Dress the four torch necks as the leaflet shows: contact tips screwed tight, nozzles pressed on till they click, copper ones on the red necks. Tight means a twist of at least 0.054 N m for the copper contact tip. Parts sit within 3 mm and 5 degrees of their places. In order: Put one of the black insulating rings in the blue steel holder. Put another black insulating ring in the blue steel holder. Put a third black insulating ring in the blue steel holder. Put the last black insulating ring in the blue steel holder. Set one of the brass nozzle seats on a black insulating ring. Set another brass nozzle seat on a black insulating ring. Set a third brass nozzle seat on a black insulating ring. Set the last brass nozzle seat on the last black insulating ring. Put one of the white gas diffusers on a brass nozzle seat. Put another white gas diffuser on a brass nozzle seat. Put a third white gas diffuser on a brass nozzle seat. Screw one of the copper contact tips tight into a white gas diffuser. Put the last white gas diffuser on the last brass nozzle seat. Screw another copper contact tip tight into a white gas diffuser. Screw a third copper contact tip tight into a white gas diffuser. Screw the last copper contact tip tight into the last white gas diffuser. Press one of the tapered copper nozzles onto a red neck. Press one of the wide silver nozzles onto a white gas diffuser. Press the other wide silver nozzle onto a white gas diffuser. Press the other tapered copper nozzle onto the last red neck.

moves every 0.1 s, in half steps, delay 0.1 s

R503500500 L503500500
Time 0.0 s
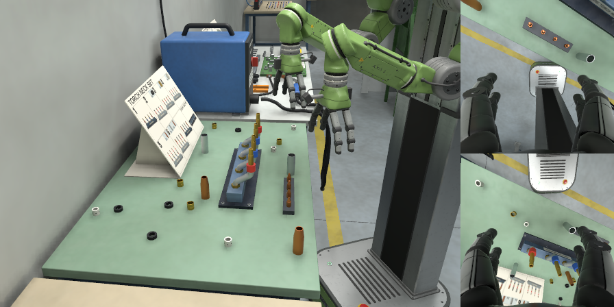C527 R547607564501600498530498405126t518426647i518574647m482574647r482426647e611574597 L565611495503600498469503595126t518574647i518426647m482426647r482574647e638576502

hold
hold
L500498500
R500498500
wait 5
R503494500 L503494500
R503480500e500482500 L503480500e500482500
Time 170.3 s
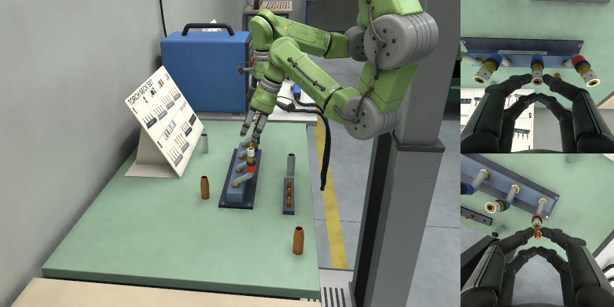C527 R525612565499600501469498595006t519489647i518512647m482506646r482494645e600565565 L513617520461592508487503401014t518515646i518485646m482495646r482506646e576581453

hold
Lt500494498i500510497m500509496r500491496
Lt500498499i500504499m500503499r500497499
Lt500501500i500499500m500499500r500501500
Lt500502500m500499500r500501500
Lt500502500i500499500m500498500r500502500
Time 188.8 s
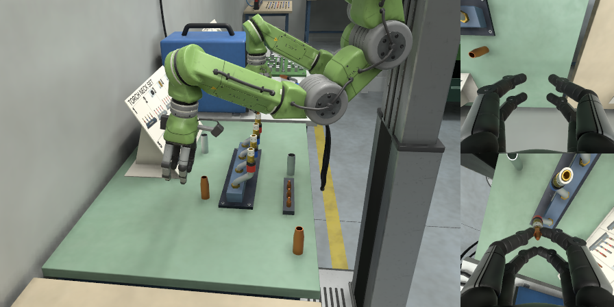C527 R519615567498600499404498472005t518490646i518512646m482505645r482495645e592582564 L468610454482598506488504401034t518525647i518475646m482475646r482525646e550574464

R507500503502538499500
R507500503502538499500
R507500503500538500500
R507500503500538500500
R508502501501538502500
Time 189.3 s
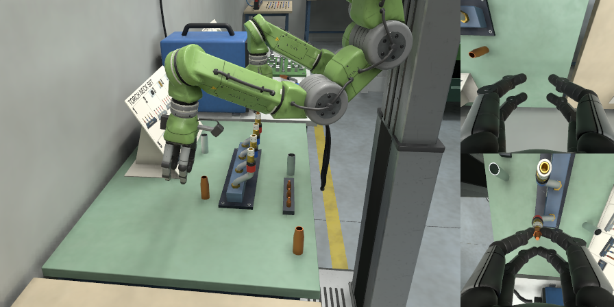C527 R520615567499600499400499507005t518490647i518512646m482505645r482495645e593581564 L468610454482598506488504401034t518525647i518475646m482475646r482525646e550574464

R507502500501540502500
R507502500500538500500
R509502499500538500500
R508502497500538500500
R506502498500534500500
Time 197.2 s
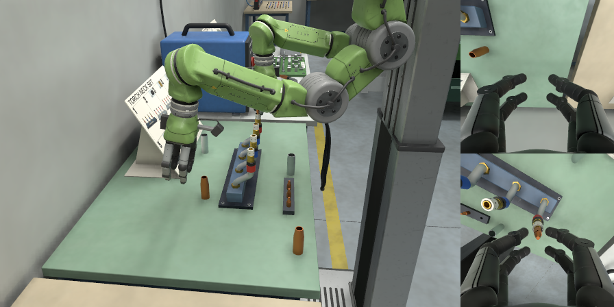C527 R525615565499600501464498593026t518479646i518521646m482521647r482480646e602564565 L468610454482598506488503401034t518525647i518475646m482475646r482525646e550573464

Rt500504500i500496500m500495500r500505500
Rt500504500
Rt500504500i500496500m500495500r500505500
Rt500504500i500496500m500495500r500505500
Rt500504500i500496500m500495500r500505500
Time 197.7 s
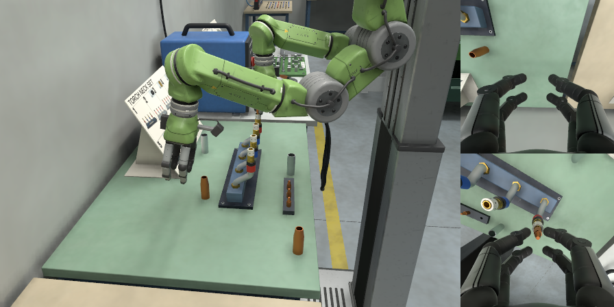C527 R525615565499600501464498593017t518484646i518517646m482515647r482485646e602564565 L468610454482598506488503401034t518525647i518475646m482475646r482525646e550573464

Rt500504500i500496500m500495500r500505500
Rt500504500i500496500m500495500r500505500
Rt500504500i500501500m500495500r500505500
Rt500499500m500495500r500505500
Rt500499500m500495500r500505500
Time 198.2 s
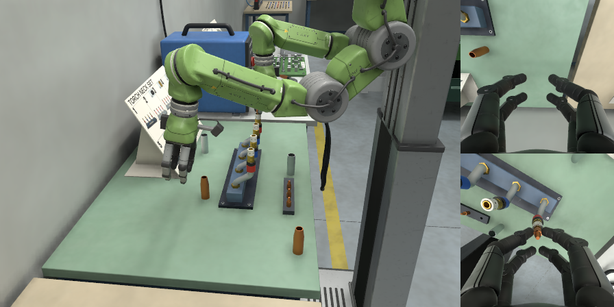C527 R525615565499600501464498593011t518488647i518515647m482508647r482492647e602564565 L468610454482598506488503401034t518525647i518475646m482475646r482525646e550573464

Rt500507497i500489496m500492496r500508496
R501498502t500514495i500480492m500483491r500516491
Rt500518492i500473488m500477486r500523486
Ri500475488r500522487
R502498499500508500500t500517491
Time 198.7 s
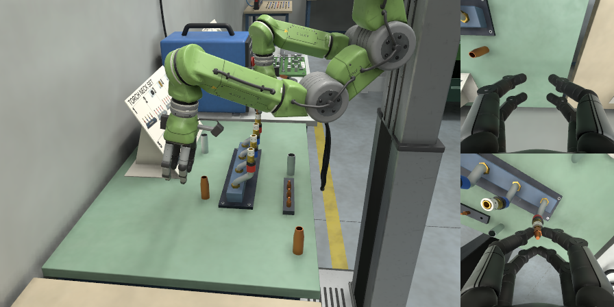C527 R525615565499600501464498593006t518490646i518512646m482505646r482495645e601564565 L468610454482598506488503401034t518525647i518475646m482475646r482525646e550573464

R503498498500516500500
R502498496501526502500
R504498495501534502500
R504498495500542500500
R501498494500550500500
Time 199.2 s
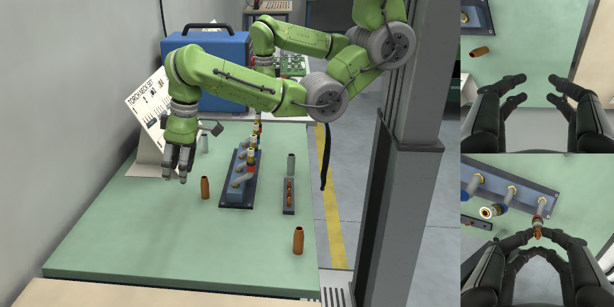C527 R525615564499600502486498599006t518490646i518512646m482505646r482495645e601566565 L468610454482598506488503401034t518525647i518475646m482475646r482525646e550573464

R500498493500552500500
R500498493498550501500
R498498494498550501500
R497498495500550500500
R497498495501550502500
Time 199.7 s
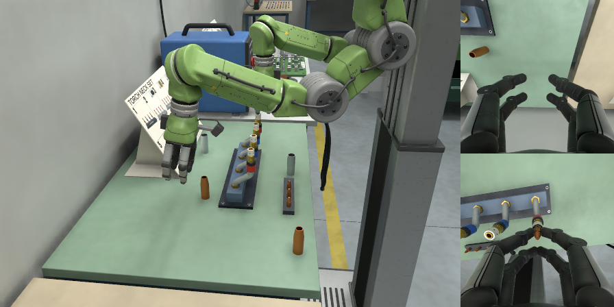C527 R525615562500600501533499594006t518490646i518512646m482505646r482495645e600569566 L468610454482598506488503401034t518525647i518475646m482475646r482525646e550573464

R497498495501552502500
R495498496500552500500
R496498498500550500500
R496496498500550500500
R496496498500550500500
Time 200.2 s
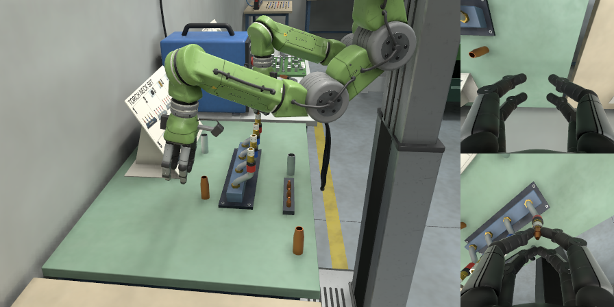C527 R525615560501600501573498568006t518490646i518512646m482505646r482495645e598572566 L468610454482598506488504401034t518525647i518475646m482475646r482525646e550573464

R494498499500550500500
R494498499500552500500
R494498499501552502500
R493498500501550502500
R494498502500550500500
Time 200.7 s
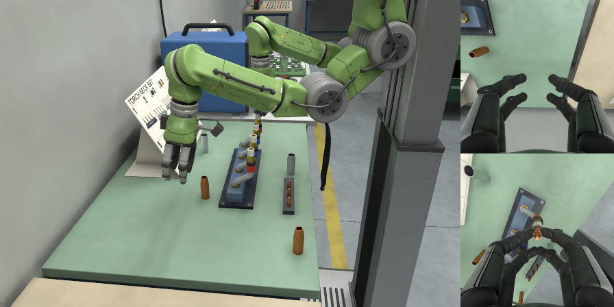C527 R523615558501600501596499526006t518490646i518512646m482505646r482495645e596575566 L468610454482598506488503401034t518525647i518475646m482475646r482525646e550573464

R492500503500552500500
R492500503502552499500i499477489
R492498503502550499500
R492498506500550500500e492498499
R493498505500550500500i499476488e494494499
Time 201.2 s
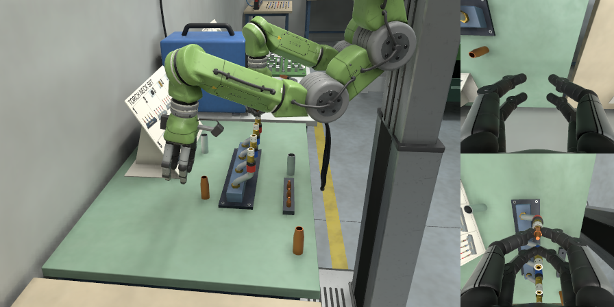C527 R520615558502600500598498478006t518491646i518512646m482505646r482495645e592576566 L468610454482598506488503401034t518525647i518475646m482475646r482525646e550573464

R493500505500550500500t501516492i499476488e494498499
R495500506501550502500i499476488e494500499
R495498506501550502500i499476488e496498498
R496498508500550500500i498476488
R497498507500550500500i498476488
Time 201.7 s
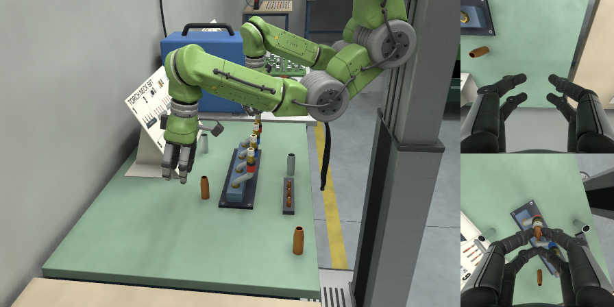C527 R518615559502600499576498435005t518491646i518512646m482505646r482495645e591576565 L468610454482598506488504401034t518525647i518475646m482475646r482525646e550572464

R499498508500550500500i498476488e497498500 Le500502500
R499498508500550500500i498476488
R499498508500552500500i498476488
R500498507500550500500i498476488
R500498507500550500500i498476488
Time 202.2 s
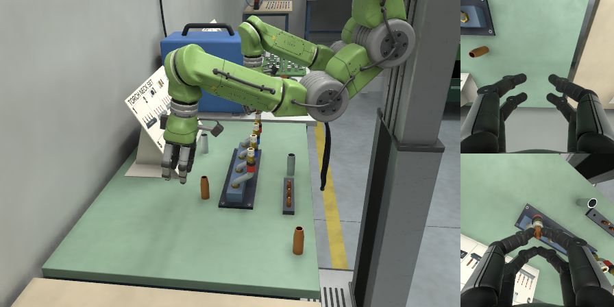C527 R517615560501600498537498407005t518491646i518512646m482505646r482495645e590577565 L468610454482598506488503401034t518525647i518475646m482475646r482525646e550573464

R501498509500550500500i498476488
R503498508500550500500i498476488
R503500508502550499500i498476488
R503500508502552499500i498476488
R505498507500550500500i498476488
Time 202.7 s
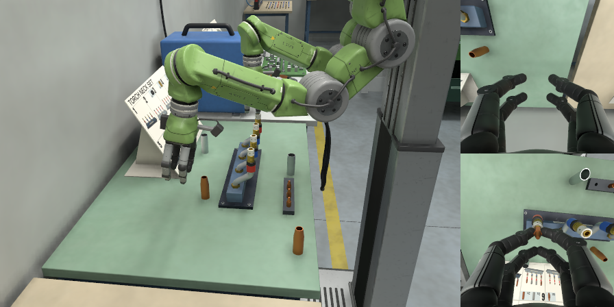C527 R516615563501600498490498401005t518490646i518512646m482505646r482495645e589579565 L468610454482598506488503401034t518525647i518475646m482475646r482525646e550573464

R505498507500550500500i498476488
R506498508500552500500i499476488
R506500508500550500500i499476488
R506500508500550500500i499476488
R507498507500550500500i499476488
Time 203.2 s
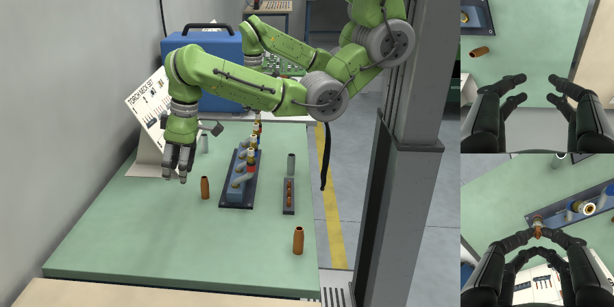C527 R516615565500600498445498417005t519490646i518512646m482505646r482495645e589581564 L468610454482598506488503401034t518525647i518475646m482475646r482525646e550573464

R506500505500550500500i499476488
R506500505500550500500i499476488
R508498504500550500500t500516492i499477488
R508500504500550500500i499477488
R509500503500552500500i499477488
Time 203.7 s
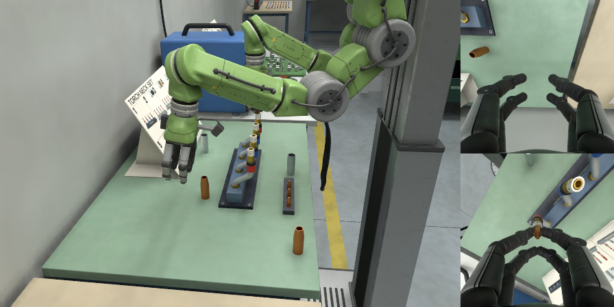C527 R518615567499600498412498452005t519490646i518512646m482505646r482495645e591582564 L468610454482598506488503401034t518525647i518475646m482475646r482525646e550573464

R509500503500552500500i499477488
R508500501500550500500i499477488
R508500501500550500500i499477488
R510500500500552500500i499477488
R509498499500552500500i499477488
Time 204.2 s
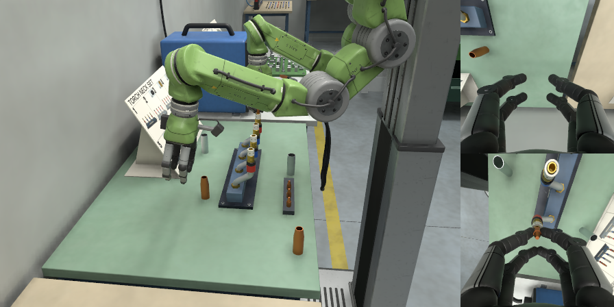C527 R520615568498600499400498498005t518490646i518511646m482505646r482495645e593582564 L468610454482598506488503401034t518525647i518475646m482475646r482525646e550573464

R506498498500550500500i499477488
R506498498500550500500i499477488
R508498497500552500500i499478489
R507500495500550500500
R507498495500546500500i499478489
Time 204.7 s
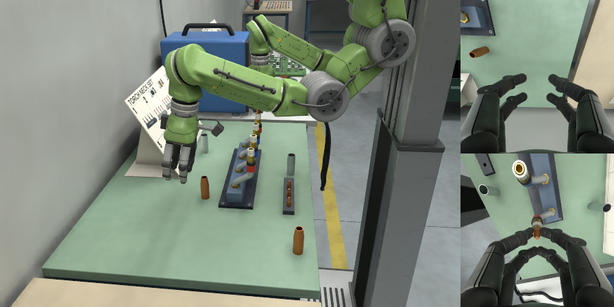C527 R522615567498600500411498545005t518490646i518511646m482505646r482495645e595582564 L468610454482598506488503401034t518525647i518475646m482475646r482525646e550573464

R507498495500540500500i499478489
R503498498500530500500t500517492i499478489
R502498499500520500500i499478489
R502498499500510500500i499478489
Ri499478489
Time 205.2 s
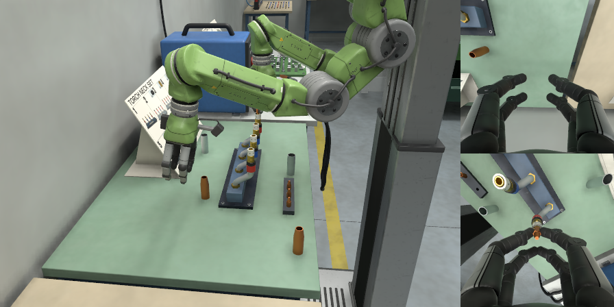C527 R523615567499600501427499569005t518489646i518511646m482505646r482495645e595582564 L468610454482598506488503401034t518525647i518475646m482475646r482525646e550573464

Ri499478489
Ri499478489
Rt501513494i499483492m500483491r500516491
Rt500505498i500494497m500494497r500506497
Rt500499500i500501500m500501500r500499500
Rt500499500i500501500r500499500
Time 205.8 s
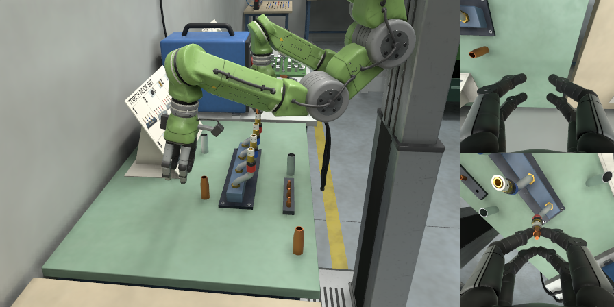C527 R523615567499600501428499569009t518488647i518513646m482507646r482493646e595582564 L468610454482598506488503401034t518525647i518475646m482475646r482525646e550573464

Rt500498500i500502500m500502500r500499500
Rt500498500i500502500m500502500r500498500
Rt500495500i500505500m500507500r500493500
Rt500491499i500508500m500512500r500488500
Rt500494499i500506500m500512500
Rt500497500r500492501
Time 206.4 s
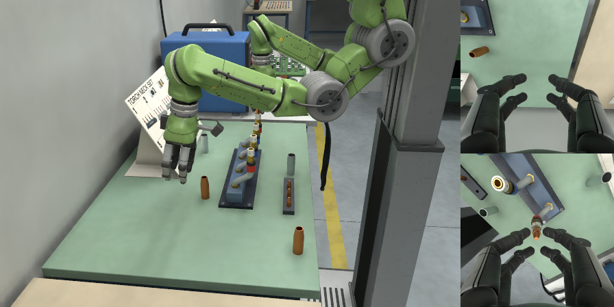C527 R523615567499600501428499569024t518479646i518520646m482517646r482483646e595582564 L468610454482598506488503401034t518525647i518475646m482475646r482525646e550573464

hold
R501500502500490500500
R500498503500478500500e504490499
R499498506500466500500e504482499
R497498507501454502500e503478498
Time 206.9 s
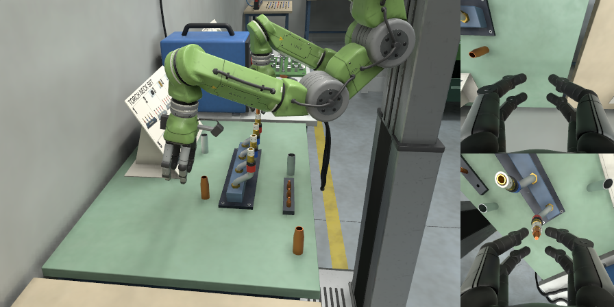C527 R523615567499600501418499557025t518479647i518521646m482521646r482480647e596579564 L468610454482598506488504401034t518525647i518475646m482475646r482525646e550572464

R495498506500444503500e502478499
R492498503498436501500
R491498501500434500500
R491498501500434500500
R493498500500432500500
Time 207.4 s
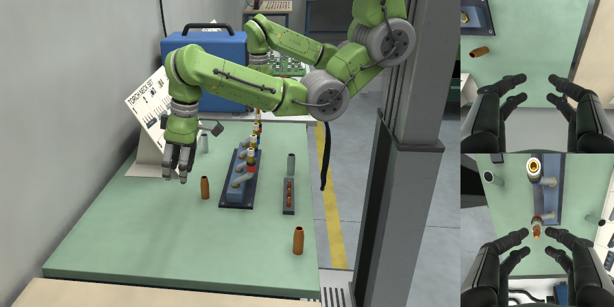C527 R520615567499600499400499502025t518479647i518521646m482521646r482480647e594575564 L468610454482598506488503401034t518525647i518475646m482475646r482525646e550572464

R492498499501432502500
R492498499500434503500
R493500497500434500500
R492500496500434500500
R492500496500432500500
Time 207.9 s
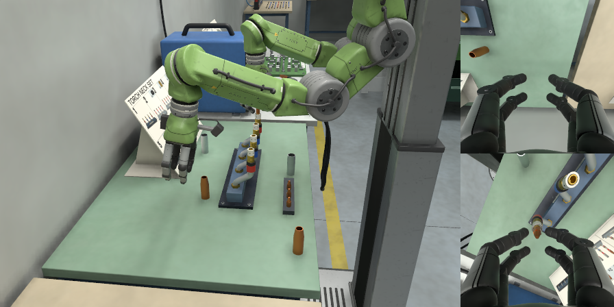C527 R517615566499600499419498442025t518479647i518521646m482521646r482480647e592573564 L468610454482598506488503401034t518525647i518475646m482475646r482525646e550572464

R494500495500432500500
R495500493500434500500
R497500492500434500500e501484502
R499500491500434500500
R499498491498434501500
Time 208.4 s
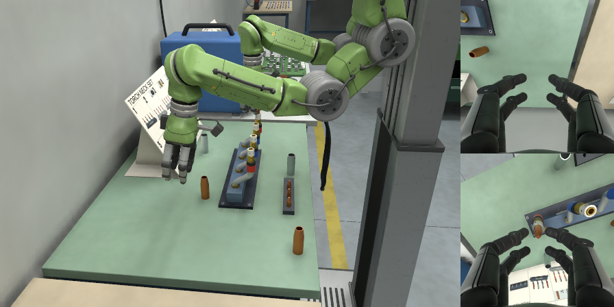C527 R516615564501600499469499405025t518479647i518521646m482521646r482480647e591569564 L468610454482598506488503401034t518525647i518475646m482475646r482525646e550572464

R499498491498434501500
R500498490500434500500
R502498489501432502500
R505500489500432500500
R506500491500434500500
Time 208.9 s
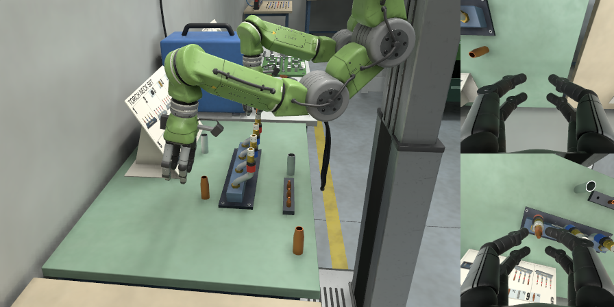C527 R516615561501600499532498405025t518479647i518521646m482521646r482480647e592567565 L468610454482598506488503401034t518525647i518475646m482475646r482525646e550572464

R506498491498434501500
R506498491498434501500
R509498492500432500500e506500501
R510498493500432500500e507504503
R511500495500434500500e507506503
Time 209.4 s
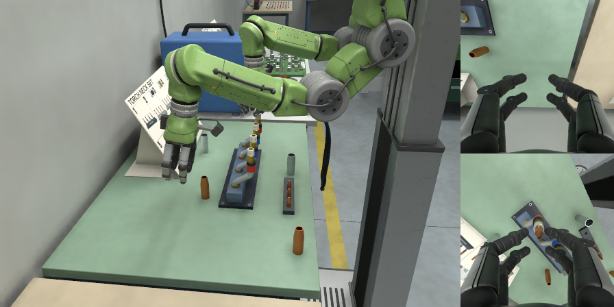C527 R518615559502600499582498443025t518479647i518521646m482521646r482480647e593566565 L468610454482598506488503401034t518525647i518475646m482475646r482525646e550573464

R511500495500434500500e508502501
R511500495500434500500e508502501
R510498498500434500500e508504501
R512498499500432500500e508500501
R510498500500434500500e510504500 Le500498500
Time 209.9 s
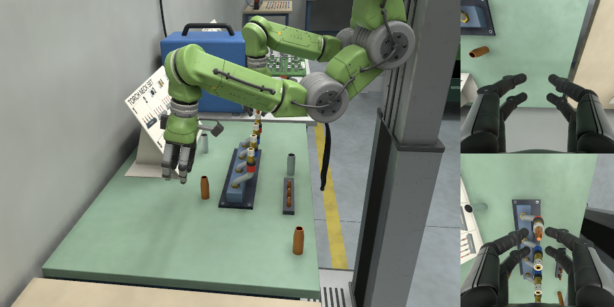C527 R521615559502600501600498503025t518479647i518521646m482521646r482480647e596566566 L468610454482598506488503401034t518525647i518475646m482475646r482525646e550573464

R511500502500434500500e510502500
R511500502500432500500e510504500 Le500498500
R512500504500432500500e512502499 Le500496500
R512502504500434500500
R512500506500434500500
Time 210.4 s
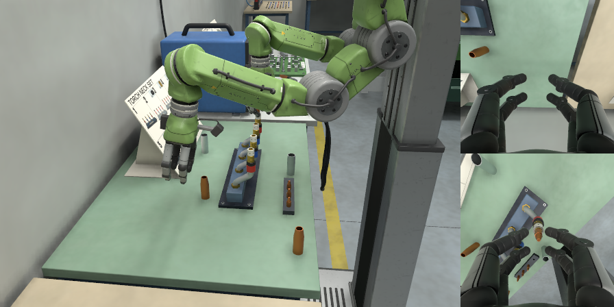C527 R524615560501600502579498561025t518479647i518521646m482521646r482480647e598567566 L468610454482598506488503401034t518525647i518475646m482475646r482525646e550572464

R510500508500434500500
R509500506500434500500
R507500507500432500500
R508500509500432500500
R507498510500434500500
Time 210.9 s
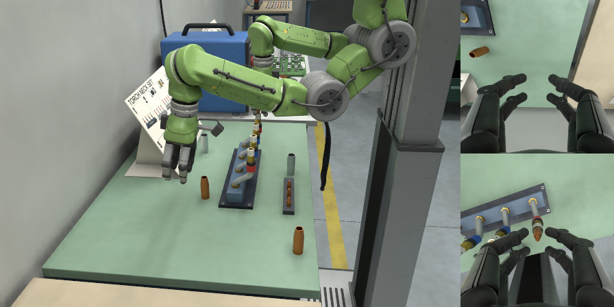C527 R525615562500600502527498596025t518479647i518521646m482521646r482480647e601563566 L468610454482598506488503401034t518525647i518475646m482475646r482525646e550572464

R504498509500440500500
R503498508500448500500
R503500505500462500500
R503500505500474500500
R502500503498486501500
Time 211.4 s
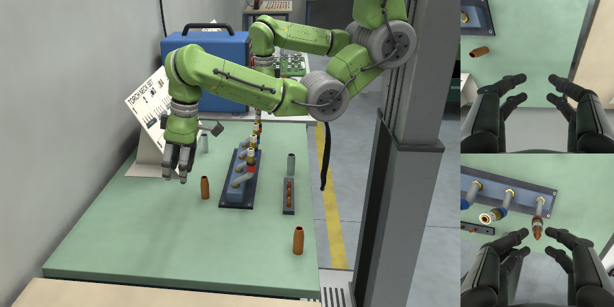C527 R525615564500600502484498599025t518479647i518521646m482521646r482480647e602561565 L468610454482598506488503401034t518525647i518475646m482475646r482525646e550572464

hold
hold
R502500499e498510501
Re498514501 Le498502501
hold
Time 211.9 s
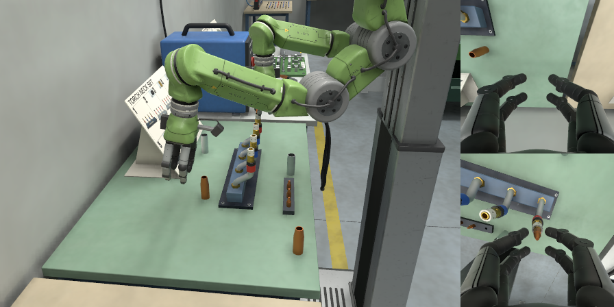C527 R525616564499600501482499598025t518479647i518521646m482521646r482480647e602563565 L468610454482598506488503401034t518525647i518475646m482475646r482525646e550573464

Rt500503500i500498500m500498500r500503500
R504500499t500505500i500496500m500496500r500505500
Rt500505500r500505500
Rt500505500i500496500m500496500r500505500
Rt500505500i500496500m500496500r500505500
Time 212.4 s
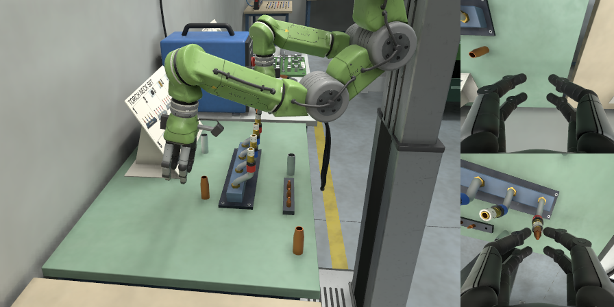C527 R525615564499600501482499598016t518485647i518517646m482517646r482484647e602563565 L468610454482598506488503401034t518525647i518475646m482475646r482525646e550573464

Rt500505500i500496500m500496500r500505500
Rt500505500i500496500m500496500r500506500
Rt501500500i500501500m500496500r500506500
Ri500501500m500496501r500506500
Rm500496501r500505500
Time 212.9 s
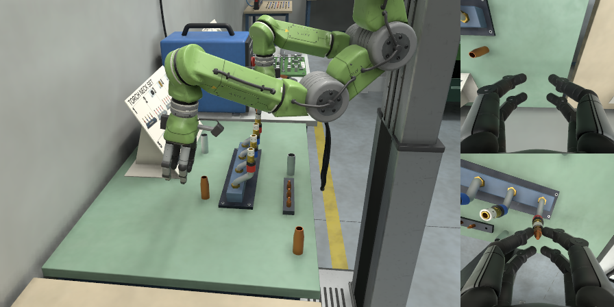C527 R525615564499600501482499598012t519487647i518516647m482512646r482492647e602563565 L468610454482598506488503401034t518525647i518475646m482475646r482525646e550573464

Rm500495500
Rm500494500
Rt500505498i500493498m500493497r500507497
R502498499500508500500t500514494i500481492m500482491r500519490
R502498496500516500500t500521489i500471485m500472482r500530481
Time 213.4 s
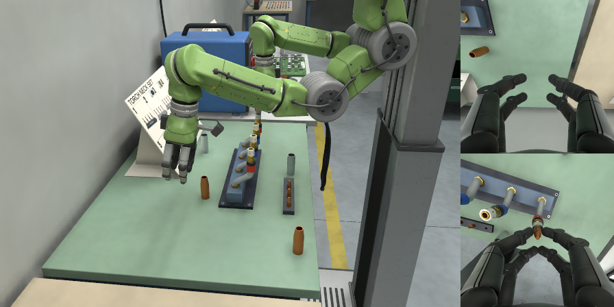C527 R525616564499600501484499599009t519489646i518514646m482507647r482495647e602563565 L468610454482598506488503401034t518525647i518475646m482475646r482525646e550573464

R502498496500526500500t500522488i500469483m500470480r500531479
R501498494500534500500
R500498493501542502500
R500498493501548502500
R498496494500552500500
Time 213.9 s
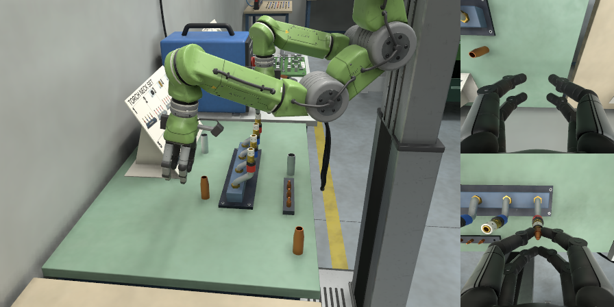C527 R526616562500600502519498598006t519490646i518512646m482506646r482497646e602565566 L468610454482598506488503401034t518525647i518475646m482475646r482525646e550573464

R498496494500552500500
R497496495500550500500
R497498495500550500500
R495498496501552502500
R496498498501552502500
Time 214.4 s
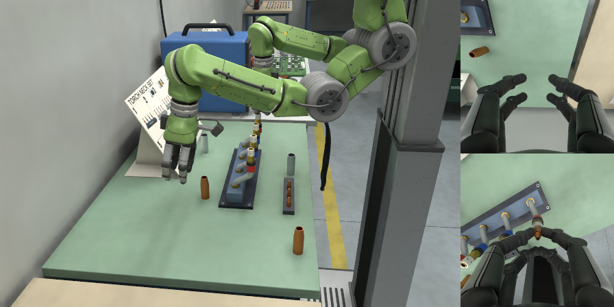C527 R525616560501600502563498578005t518490646i518512646m482506646r482497646e599568566 L468610454482598506488503401034t518525647i518475646m482475646r482525646e550573464

R496496498500550500500
R494496499500550500500
R494496499500552500500
R494496499501550502500
R493496500501550502500
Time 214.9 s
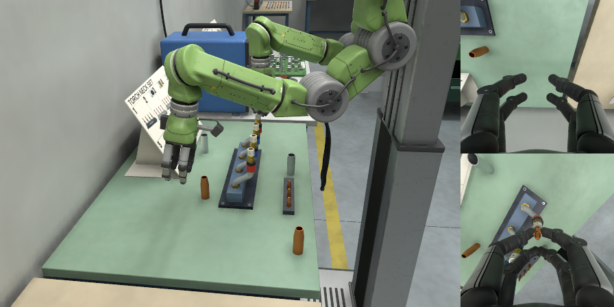C527 R523616559502600501592498540005t518490646i518512646m482506646r482497646e597571566 L468610454482598506488503401034t518525647i518475646m482475646r482525646e550573464

R493496500500552500500
R493496500500552500500
R494496502501550502500
R492496503501550502500
R493496505500550500500
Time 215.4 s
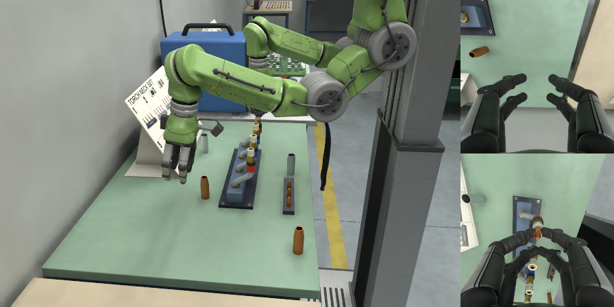C527 R521616558502600500600498492005t518491646i518512646m482506646r482497646e594574566 L468610454482598506488503401034t518525647i518475646m482475646r482525646e550573464

R493496505500550500500
R493498505502550499500
R493498505503550500500
R495498503501550502500
R496496505500550500500
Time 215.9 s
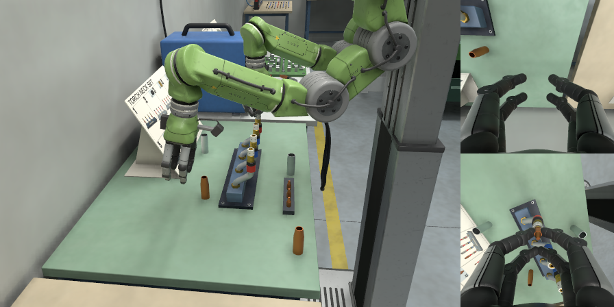C527 R519616558501600500585499447005t519491645i518512646m482506646r482497646e592577565 L468610454482598506488503401034t518525647i518475646m482475646r482525646e550573464

R497496507500552500500e494494499
R497498507500550500500e497492500
R500498507500550500500e497494500
R500496507500550500500e497498500
R500498507500550500500e496500498
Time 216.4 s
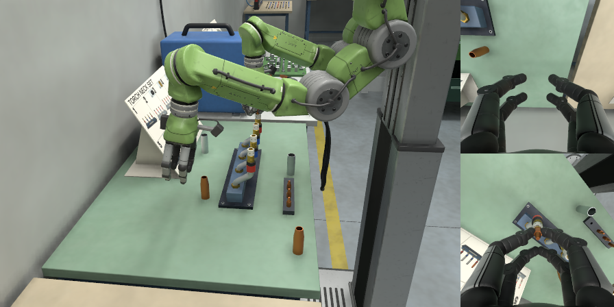C527 R517616560501600498551498414005t519491646i518512646m482506646r482497646e591576565 L468610454482598506488504401034t518525647i518475646m482475646r482525646e550572464

R502498506502550499500e497502500
R503498508502552499500e497498500
R503498508500552500500e499500498
R505498507500550500500t500520490i499470483e499502498
R505498507500550500500e499498498
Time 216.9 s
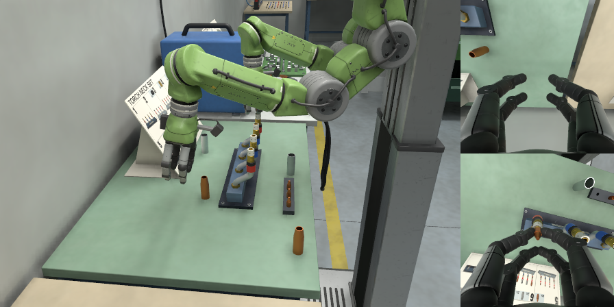C527 R516616562500600498505498400005t518491646i518512646m482506646r482497646e590577565 L468610454482598506488503401034t518525647i518475646m482475646r482525646e550573464

R505498507500552500500e499496498
R505498507500550500500e499498498
R506498508500550500500t501521489i499471483e502498499
R507498507500550500500i499471483e502498499
R506498505500550500500i499470483e502502499
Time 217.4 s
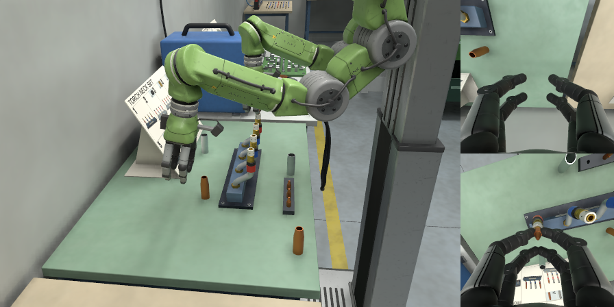C527 R516616564499600498458498409005t518491646i518512646m482506646r482497646e591576564 L468610454482598506488503401034t518525647i518475646m482475646r482525646e550572464

R506498505500552500500t500520489i499470483e502500499
R508498504500552500500i499470483e502498499
R508498504500550500500i499470483
R509496506500550500500i498470483
R508496504500550500500i498470483e506496498
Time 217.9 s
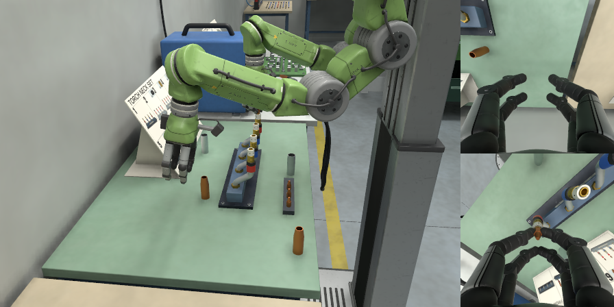C527 R518616566499600499420498440005t518491646i518512646m482506646r482497646e592577564 L468610454482598506488503401034t518525647i518475646m482475646r482525646e550572464

R508498504500550500500i498470482e506494498
R509496503500550500500i498470483e506498498
R509496503500552500500i498470483e506498498
R511498502500552500500i498470482e506498498
R511498502498550501500i498470483e509498499
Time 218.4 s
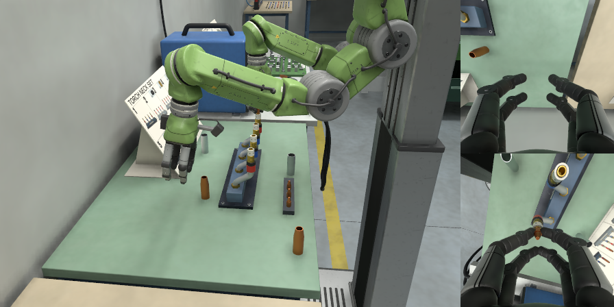C527 R519616567498600500401498484005t518491646i518512646m482506646r482497646e594576564 L468610454482598506488503401034t518525647i518475646m482475646r482525646e550572464

R510496500498550501500i498470482e509496499
R510496500500550500500i498470482
R510496498500550500500i498470482
R510496498500552500500i498470482e507498500
R509496496500552500500i498470482e507496500
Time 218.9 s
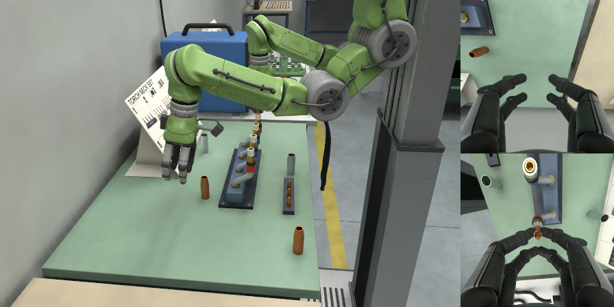C527 R522616567498600501405498532005t518491646i518512646m482506646r482497646e596577564 L468610454482598506488504401034t518525647i518475646m482475646r482525646e550572464

R509498496498550501500i498470482
R509498496498550501500i498470483
R509498496500550500500i498470483
R508498497500546500500i498470482
R507498495500538500500i498470482
